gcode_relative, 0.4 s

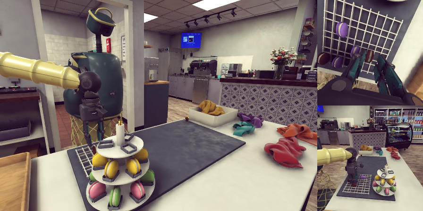R 606 -324 888, 0 0 -100, -16 -99 0, 33. Camera 1190 -568 1180, -66 71 -24, 73 68 2

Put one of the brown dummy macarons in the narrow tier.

G91 G1 X-0.7 Y-0.4 Z-37.7
